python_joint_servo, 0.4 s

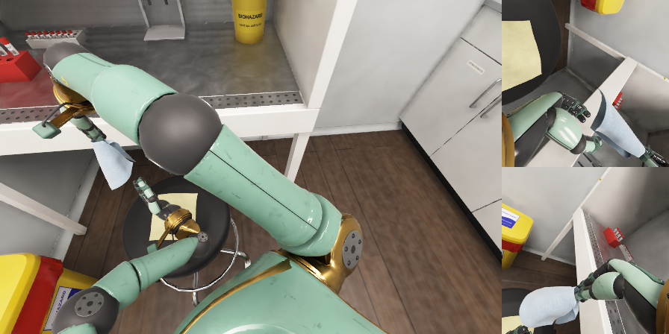R joints 140 -17 -11 59 -152 45 168, 541 -91 888, 1 0 -100, 99 14 1, 0, tips 14 36 106, 18 46 107, 4 38 105. L joints 77 -21 51 72 -6 97 121, 466 -89 778, 72 -11 68, -69 -2 72, 36, tips 13 -15 104, 18 -64 106, 4 -64 105. Torso joints 480. Camera 102 -58 1210, 36 -45 -82, -78 -63 0
right.servo_j([2.446, -0.304, -0.199, 1.038, -2.652, 0.794, 2.934])
right.gripper.move(0.000)
right.move_thumb(0.014, 0.036, 0.106)
right.move_index(0.018, 0.046, 0.107)
right.move_middle(0.004, 0.038, 0.105)
left.servo_j([1.338, -0.359, 0.884, 1.259, -0.102, 1.685, 2.110])
left.gripper.move(0.036)
left.move_thumb(0.013, -0.015, 0.104)
left.move_index(0.018, -0.064, 0.106)
left.move_middle(0.004, -0.064, 0.105)
torso.move(0.480)

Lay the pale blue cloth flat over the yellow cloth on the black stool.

right.servo_j([2.447, -0.304, -0.199, 1.038, -2.652, 0.795, 2.933])
right.move_thumb(0.014, 0.048, 0.102)
right.move_index(0.017, 0.036, 0.103)
right.move_middle(0.004, 0.036, 0.104)
left.servo_j([1.324, -0.300, 1.025, 1.194, -0.199, 1.543, 1.984])
left.move_thumb(0.013, -0.015, 0.105)
